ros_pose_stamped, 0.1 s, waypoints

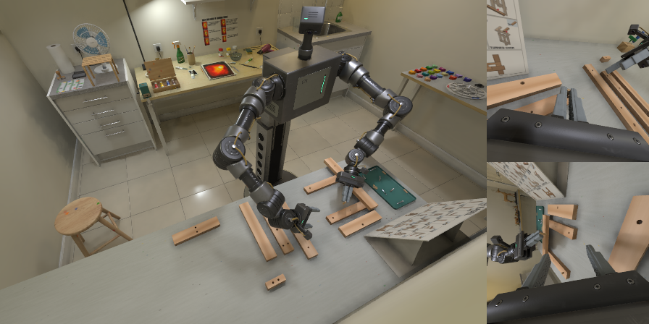R 558 -334 124, 14 81 -57, 24 -59 -77, 68. L 571 -136 113, 52 -71 -48, -73 -66 18, 6. Base. Camera 799 -827 975, -58 36 -73, 55 84 -2
right_pose: {position: {x: 0.5576, y: -0.3341, z: 0.1238}, orientation: {x: -0.883, y: -0.078, z: -0.119, w: 0.447}}
right_gripper: {position: 0.0682}
left_pose: {position: {x: 0.5709, y: -0.1362, z: 0.1131}, orientation: {x: 0.804, y: -0.307, z: 0.428, w: 0.277}}
left_gripper: {position: 0.0061}
base: {forward: 0.0000, left: 0.0000, turn_left: 0.000}

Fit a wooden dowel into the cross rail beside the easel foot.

right_pose: {position: {x: 0.5576, y: -0.3339, z: 0.1241}, orientation: {x: -0.882, y: -0.081, z: -0.119, w: 0.448}}
left_pose: {position: {x: 0.5733, y: -0.1844, z: 0.0672}, orientation: {x: 0.720, y: -0.414, z: 0.482, w: 0.279}}
left_gripper: {position: 0.0002}
